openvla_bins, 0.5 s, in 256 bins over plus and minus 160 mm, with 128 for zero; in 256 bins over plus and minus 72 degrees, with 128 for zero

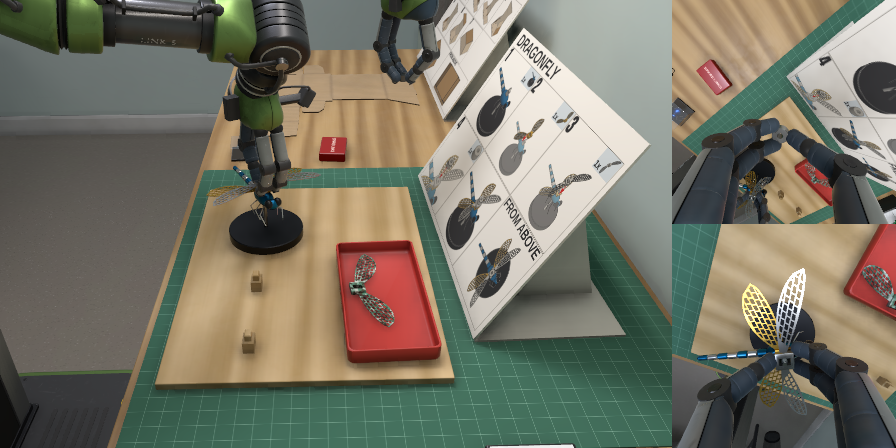R -106 -64 905, 1 86 51, 54 43 -73, 14, tips 0 -15 145, 12 16 147, -12 16 147. L 108 -235 973, 0 84 55, 75 36 -55, 5, tips 0 11 144, 12 -13 145, -12 -9 145. Base. Camera 544, 0 -84 -54

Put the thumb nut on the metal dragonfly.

128 129 129 128 128 128 1 128 125 129 128 131 129 128 130 129 128 128 128 128 128 128 1 128 128 128 128 128 128 128 128 128 128 128 128
